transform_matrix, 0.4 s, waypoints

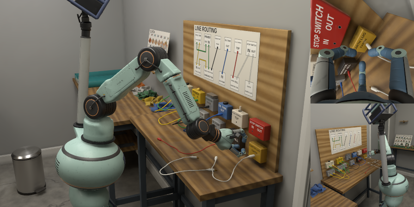R 515 -399 101, 88 0 -47, -47 0 -88, 31, tips 0 -23 133, 20 12 133, -20 12 132. Base. Camera -290 -1508 714, 33 90 -29, 94 -35 -2
matrix: -0.003 -0.466 0.885 0.515 -1.000 0.003 -0.002 -0.399 -0.002 -0.885 -0.466 0.101; gripper: 0.031; thumb: 0.000 -0.023 0.133; index: 0.020 0.012 0.133; middle: -0.020 0.012 0.132
base: 0.000 0.000 0.000

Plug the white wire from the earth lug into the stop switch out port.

matrix: -0.006 -0.575 0.818 0.499 -1.000 0.001 -0.007 -0.402 0.003 -0.818 -0.575 0.110; thumb: 0.000 -0.023 0.132
